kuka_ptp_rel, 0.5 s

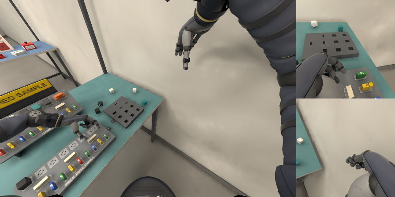R joints 105 33 -59 106 -104 112 -115, 494 -123 399, 0 0 -100, 100 0 0, 96, tips 15 -12 123, 21 106 124, 4 106 125, -13 107 122, -28 104 102. L joints 30 90 -54 110 141 -48 -32, 368 291 71, -37 -56 -74, -83 55 0, 38, tips 15 -11 124, 15 -82 125, 6 -44 74, -10 -41 62, -22 -39 59. Torso joints 688. Base. Head 0 45. Camera 131 1 552, 71 0 -71, 0 -100 0

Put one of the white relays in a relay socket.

L: PTP_REL {A1 14.31, A2 -7.92, A3 1.17, A4 4.02, A5 -27.55, A6 -1.03, A7 29.87}
L: SET_ring({ring_x 0.0, ring_y 0.1, ring_z 2.0})
